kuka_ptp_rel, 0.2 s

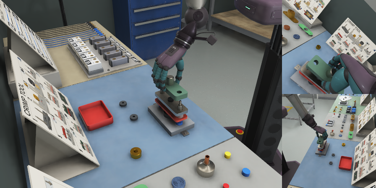R joints -7 59 26 114 25 -30 -43, 457 255 929, 0 0 -100, 86 51 0, 44, tips 16 18 124, 20 77 125, 4 76 126, -13 74 122, -28 72 109. Torso joints 861. Camera 580 995 1401, -2 -83 -56, -100 5 -4

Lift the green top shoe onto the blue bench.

PTP_REL {A1 5.05, A2 -1.44, A3 0.05, A4 0.43, A5 -4.00, A6 2.97, A7 0.01}
GRIP(28.8)
